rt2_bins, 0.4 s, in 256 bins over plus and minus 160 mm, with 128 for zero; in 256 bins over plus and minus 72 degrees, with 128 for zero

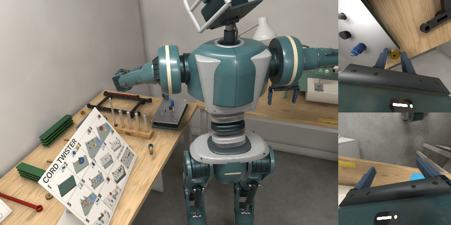R 274 -332 111, 0 0 -100, 0 100 0, 110. L 490 249 65, 0 0 -100, 92 39 0, 36. Base. Camera -903 210 869, 84 2 -55, -3 -100 -7

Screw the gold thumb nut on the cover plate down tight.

0 128 128 128 128 128 128 0 128 128 128 128 129 175 171 128 128 128
